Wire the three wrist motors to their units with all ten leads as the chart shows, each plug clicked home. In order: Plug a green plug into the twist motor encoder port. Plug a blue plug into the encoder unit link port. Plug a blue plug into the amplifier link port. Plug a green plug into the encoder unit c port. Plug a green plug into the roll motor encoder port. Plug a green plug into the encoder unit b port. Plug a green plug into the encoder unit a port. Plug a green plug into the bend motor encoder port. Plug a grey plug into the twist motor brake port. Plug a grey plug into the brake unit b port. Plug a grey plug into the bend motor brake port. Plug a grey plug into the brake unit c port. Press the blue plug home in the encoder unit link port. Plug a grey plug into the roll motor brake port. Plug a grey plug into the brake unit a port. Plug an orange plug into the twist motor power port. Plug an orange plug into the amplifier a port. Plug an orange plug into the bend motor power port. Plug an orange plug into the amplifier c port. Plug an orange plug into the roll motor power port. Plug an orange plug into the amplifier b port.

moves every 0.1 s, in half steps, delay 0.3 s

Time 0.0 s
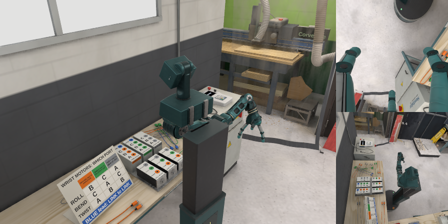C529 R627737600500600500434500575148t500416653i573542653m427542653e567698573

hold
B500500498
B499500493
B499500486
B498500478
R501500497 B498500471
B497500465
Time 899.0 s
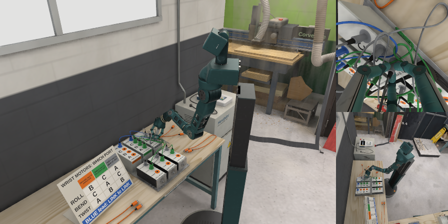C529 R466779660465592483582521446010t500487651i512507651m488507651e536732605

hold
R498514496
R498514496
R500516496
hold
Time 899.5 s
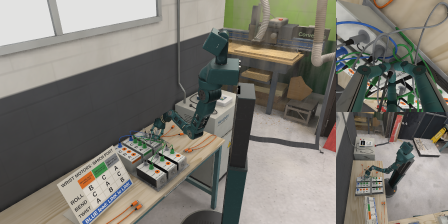C529 R466780660465592483582521446010t500487651i512507651m488507651e536732605

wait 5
R500514496
R500512496
R500510496
R501506497
R501504497
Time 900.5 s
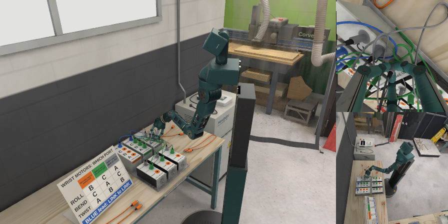C529 R466780660465592483582521446010t500487651i512507651m488507651e536732605

R501502497
R501500497
R501498497
hold
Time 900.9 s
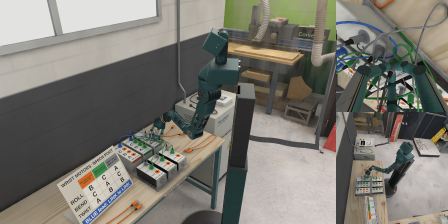C529 R466780660466592483582520446010t500487651i512507651m488507651e536732605

R501496497
hold
hold
hold
hold
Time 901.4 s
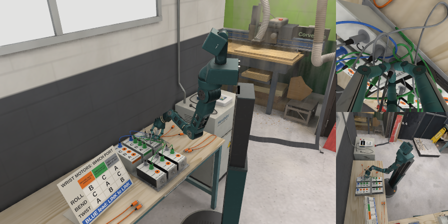C529 R466780660466592482582520446010t500487651i512507651m488507651e536732605

hold
hold
hold
hold
R500494500
hold
hold
hold
hold
R500494500
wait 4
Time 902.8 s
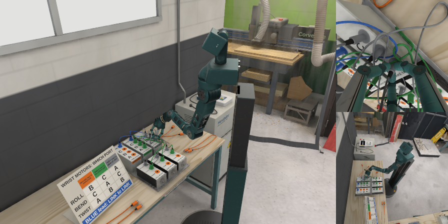C529 R466780660466592482582520446010t500487651i512507651m488507651e536732605

R500498500
R500500500t500518490m522487485
Rt500512493i484491490m517490490
R499500498t500502498i495497497m505497497
Rt500494501i504502501m496502501
Rt500494501i505503501m495503501
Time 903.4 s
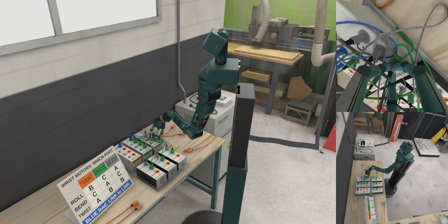C529 R466780660466592482582520446010t500487651i512507651m488507651e536732605

Rt500494501i505503501m495503501
Rt500497501i504502502m497502501
Rt500499500m499500500
Ri502501501
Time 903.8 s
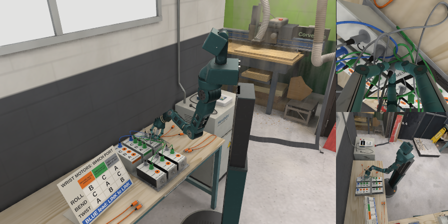C529 R466780660466592482582520446017t500483652i515508651m485509652e536732605

R503496501
R503488501
R503484501
R503482501t500498500i501501500m499501500
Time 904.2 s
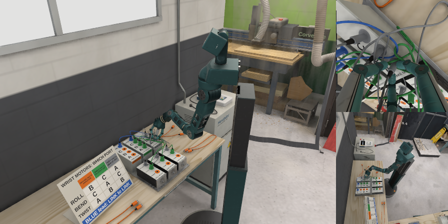C529 R466780660466592482582520446023t500480652i518510653m483510652e536732605

R507474506
R512468508t500499500
R515464509
R515464509
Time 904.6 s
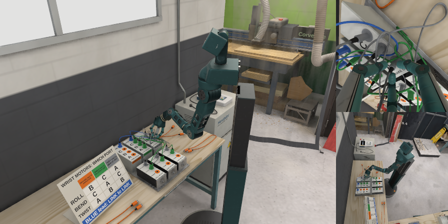C529 R466776660466592482582520446025t500479652i519511653m482510652e536732605

R512464508
R512464508
R515464509
R515464509
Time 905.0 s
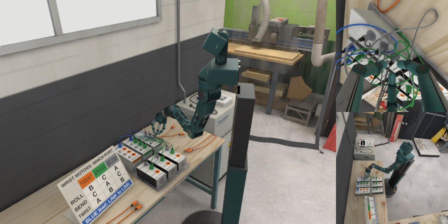C529 R469769662466592482582520446026t500479652i519511653m482511652e537732606

R514466507
R514468507
R510480504
hold
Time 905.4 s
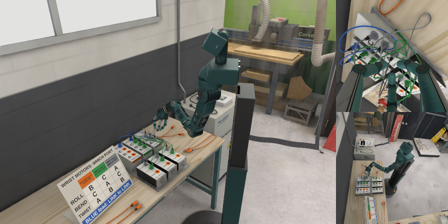C529 R472761664466592482582520446026t500479652i519511653m482511652e537731609

hold
hold
R505500513505498496500t500496500i502501499m497502500
R513498527510494492500
R523496545516492487500t500497500i502501500
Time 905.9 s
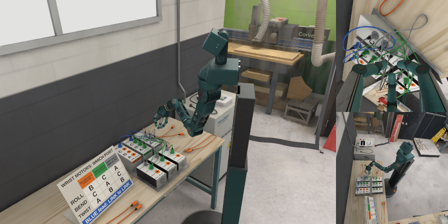C529 R474758665466592482582520446026t500479652i519511653m482511652e537731610

R528496558519490483500
R527498565522490480500
R521500567522488480500
R519502566523488482500
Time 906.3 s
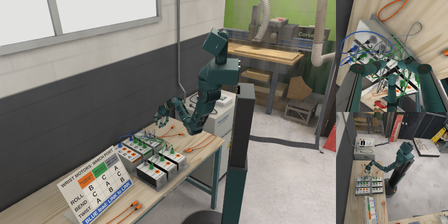C529 R477758670471595487585519450032t500475652i521512652m479512652e536729613

R517500567523490482500
R517498567522490480500
R515498567524490479500
R515500567525490481500
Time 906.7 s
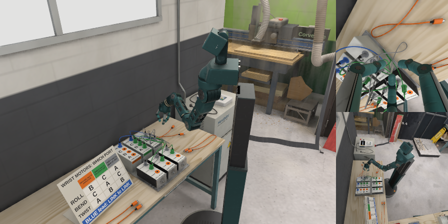C529 R482758685485599501591514460033t500475652i521512653m479512652e533725620

R517500567522490480500
R519498566522490480500
R518498564522490480500
R518500564522490480500
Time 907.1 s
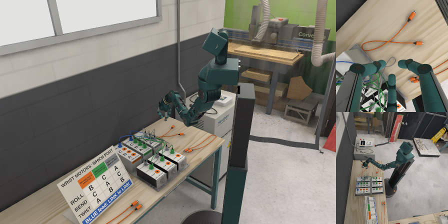C529 R486758699499599517595507469033t500475652i521512653m479512652e530720627

R518500564522490480500
R518498564522488480500
R518496564522488480500
R518494560522490480500
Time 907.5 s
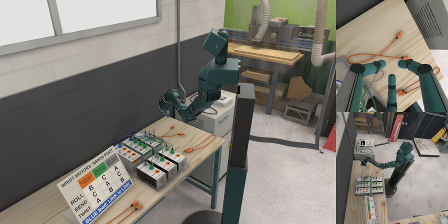C529 R490758714511594532597496477033t500475652i521512653m479512652e528715632

R518494553522490480500
R518494553522488480500
R521494556520488481500
R520492554520488481500
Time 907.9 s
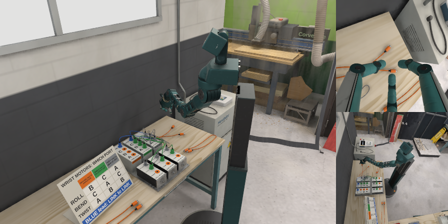C529 R494757728521585548597485483033t500475652i521512653m479512652e526710637

R520492548520488481500
R515496535515492485500
R510496524511494489500
R505498511
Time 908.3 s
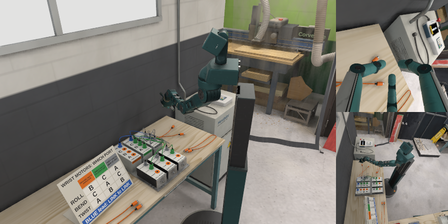C529 R498755740528573562596473488033t500475652i521512653m479512652e525705642

hold
hold
hold
R500502500
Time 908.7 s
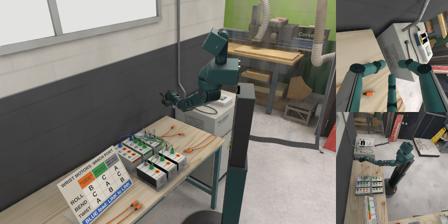C529 R500754746531565569594466490033t500475652i521512653m479512652e525703644

R500510500e500512500
R500522500e500524500
R499534498e499536498
R500542500e500540500
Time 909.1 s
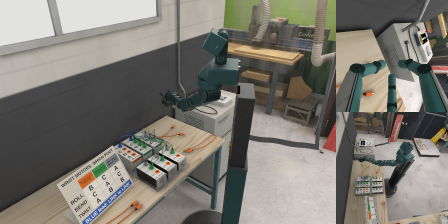C529 R500754746531565569594466490033t500475652i521512653m479512652e525702644

R500552500e500542500
R500554500e499542503
R500546500e500542500
R500542500e500542500
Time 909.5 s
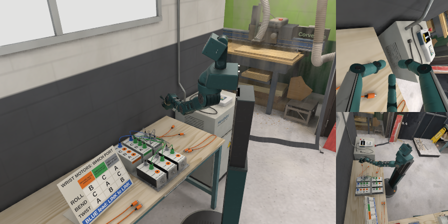C529 R501762746531565569594466490033t500475652i521512653m479512652e525709644

R499542498e500542500
R499540498e500542500
R500540500e500542500
R500542500e500542500
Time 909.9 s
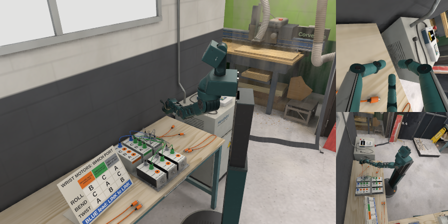C529 R501773746531565569594466490033t500475652i521512653m479512652e525718644

R500540500e500542500
R500540500e500542500
R500542500e500542500
R500542500e500542500
